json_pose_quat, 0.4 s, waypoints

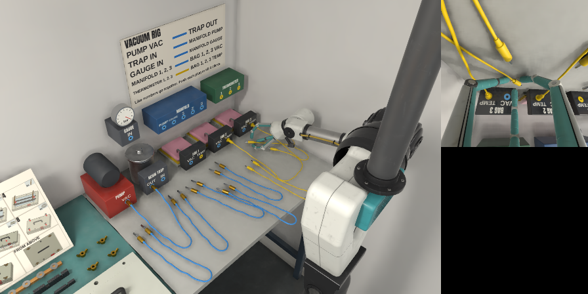R 632 -537 18, 70 5 -71, 28 89 35, 27, tips 0 -20 199, 17 10 200, -17 10 199. Base. Camera -149 555 1101, 51 -57 -64, -74 -67 0
{"arm": {"position": [0.632, -0.537, 0.018], "rotation": [0.364, 0.203, 0.902, 0.111], "gripper": 0.027, "thumb": [0.000, -0.020, 0.199], "index": [0.017, 0.010, 0.200], "middle": [-0.017, 0.010, 0.199]}, "base": [0.000, 0.000, 0.000]}

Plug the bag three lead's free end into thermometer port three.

{"arm": {"position": [0.621, -0.510, 0.017], "rotation": [0.343, 0.082, 0.922, 0.161], "gripper": 0.028, "thumb": [0.000, -0.020, 0.200], "index": [0.018, 0.010, 0.200], "middle": [-0.017, 0.011, 0.199]}}
